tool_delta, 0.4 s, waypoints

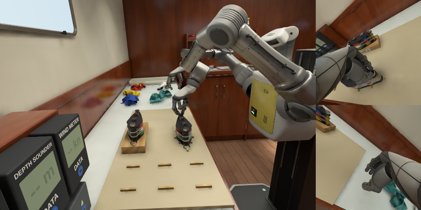R 104 294 1241, 0 100 0, -100 0 1, 35, tips 14 25 134, 26 76 135, 7 76 135, -11 44 71. L 100 345 887, 0 100 0, 93 0 37, 6, tips 17 -40 133, 25 -61 134, 7 -64 135, -11 -45 63. Base. Camera 1269, -2 32 95, 100 6 0

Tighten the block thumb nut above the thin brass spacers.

R500500500500500500499t500500500i500500500m500500500r500500500 L500500510500500500494t503473487i498512495m499514493r500499497 B500500500
